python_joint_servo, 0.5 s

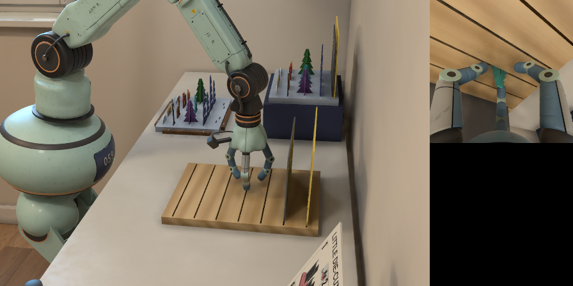R joints 16 38 98 7 37 -110, 484 -138 42, 0 3 -100, 1 100 3, 50, tips 0 -33 146, 29 17 147, -28 16 147. Torso joints 282. Base. Camera 629 -1349 712, -17 89 -43, 98 17 -3
arm.servo_j([0.283, 0.656, 1.719, 0.113, 0.654, -1.928])
arm.gripper.move(0.050)
arm.move_thumb(0.000, -0.033, 0.146)
arm.move_index(0.029, 0.017, 0.147)
arm.move_middle(-0.028, 0.016, 0.147)
torso.move(0.282)
base.move(0.000, 0.000, 0.000)

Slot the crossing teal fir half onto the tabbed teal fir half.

arm.gripper.move(0.026)
arm.move_index(0.012, 0.007, 0.145)
arm.move_middle(-0.011, 0.007, 0.146)
